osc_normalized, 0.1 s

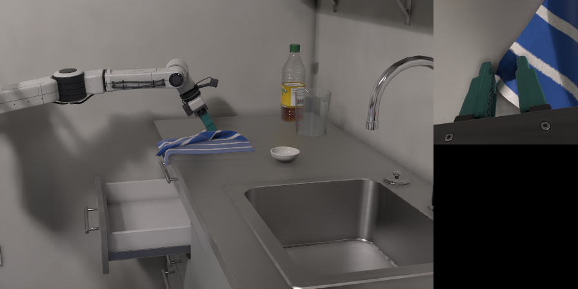R 514 -793 929, -2 -50 -86, -100 4 0, 26. Camera -1386 -374 1452, 93 -22 -29, -22 -97 0

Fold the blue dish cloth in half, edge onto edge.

[-0.008, -0.002, 0.000, 0.000, 0.000, 0.000, 0.65]
